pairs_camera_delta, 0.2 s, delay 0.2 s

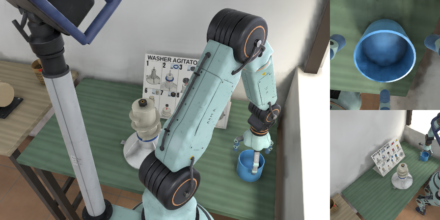R 331 177 1054, 7 72 69, 78 39 -49, 118, tips 0 -67 147, 58 33 147, -58 33 147. Base. Camera 976, -7 -72 -69

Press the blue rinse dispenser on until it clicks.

position x=+2 y=+20 z=+17 rotation rx=+0.4 ry=+0.2 rz=-0.3 grip=+1 thumb thumb_x=+0 thumb_y=+1 thumb_z=+0 index index_x=+0 index_y=+0 index_z=+0 middle middle_x=+0 middle_y=+0 middle_z=+0 | base forward=+0 left=+0 turn_left=+0.0
